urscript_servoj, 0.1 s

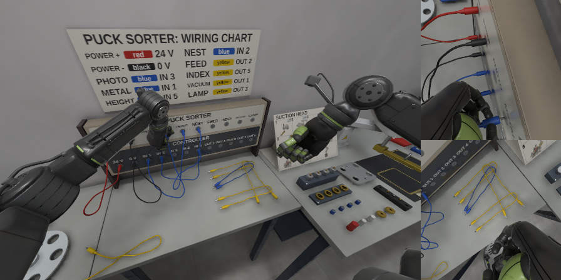R joints 121 90 -95 116 119 -89 106, 350 -299 330, -4 87 -49, 37 -44 -82, 14, tips 17 27 106, 17 67 108, 7 43 74, -10 40 66, -21 40 59. L joints 84 6 -67 67 54 -97 165, 637 -10 252, 53 -52 -67, 5 -77 64, 1, tips 17 -35 106, 19 -56 108, 7 -45 62, -10 -43 55, -22 -42 50. Torso joints 473. Base. Head -17 36. Camera 106 -29 608, 77 -24 -59, -29 -96 0
servoj([2.1054, 1.5660, -1.6599, 2.0320, 2.0682, -1.5619, 1.8474]) # right
rq_move(219) # right
set_thumb([0.017, 0.027, 0.106]) # right
set_index([0.017, 0.067, 0.108]) # right
set_middle([0.007, 0.043, 0.074]) # right
set_ring([-0.010, 0.040, 0.066]) # right
set_little([-0.021, 0.040, 0.059]) # right
servoj([1.4700, 0.1034, -1.1637, 1.1660, 0.9455, -1.6886, 2.8807]) # left
rq_move(252) # left
set_thumb([0.017, -0.035, 0.106]) # left
set_index([0.019, -0.056, 0.108]) # left
set_middle([0.007, -0.045, 0.062]) # left
set_ring([-0.010, -0.043, 0.055]) # left
set_little([-0.022, -0.042, 0.050]) # left
set_torso([0.473])
set_base([0.000, 0.000, 0.0000])
set_head([-0.2973, 0.6267])

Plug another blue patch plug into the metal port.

servoj([2.1045, 1.5638, -1.6606, 2.0307, 2.0679, -1.5608, 1.8478]) # right
rq_move(218) # right
set_thumb([0.017, 0.026, 0.106]) # right
set_middle([0.007, 0.044, 0.073]) # right
set_ring([-0.010, 0.040, 0.065]) # right
servoj([1.4808, 0.0890, -1.1581, 1.1256, 0.9524, -1.6963, 2.8746]) # left
rq_move(255) # left
set_thumb([0.019, -0.047, 0.100]) # left
set_index([0.021, -0.045, 0.101]) # left
set_middle([0.007, -0.045, 0.063]) # left
set_ring([-0.010, -0.043, 0.056]) # left
set_little([-0.022, -0.042, 0.051]) # left
set_base([0.000, 0.000, 0.0001])
